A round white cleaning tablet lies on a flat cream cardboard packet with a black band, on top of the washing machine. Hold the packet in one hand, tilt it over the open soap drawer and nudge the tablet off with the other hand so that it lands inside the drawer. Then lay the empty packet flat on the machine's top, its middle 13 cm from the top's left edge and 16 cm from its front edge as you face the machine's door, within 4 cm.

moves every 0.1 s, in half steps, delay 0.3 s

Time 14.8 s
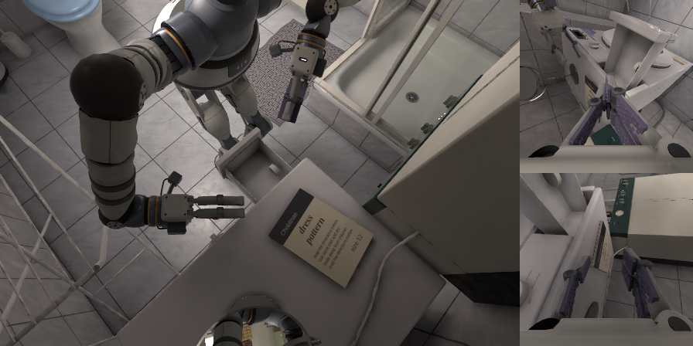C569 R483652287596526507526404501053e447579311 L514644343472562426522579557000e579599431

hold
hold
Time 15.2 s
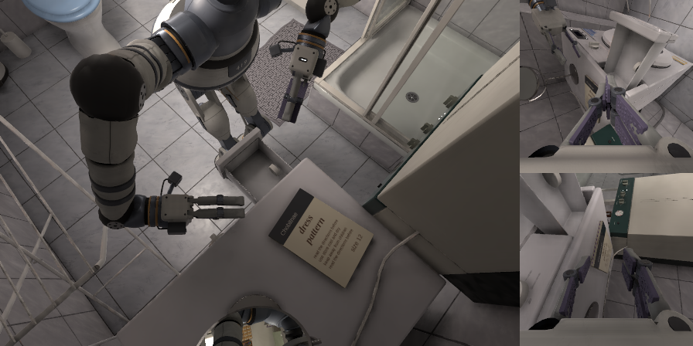C569 R483652287596526507526403501053e447579311 L514644343472562426522579557000e579599431

hold
hold
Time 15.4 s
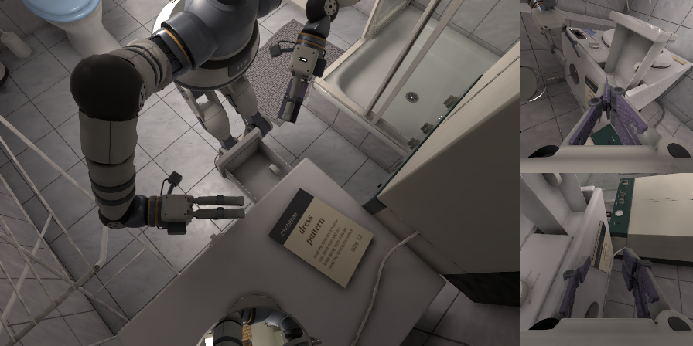C569 R483652287596526507526403501053e447579311 L514644343472562426522579557000e579599431

done
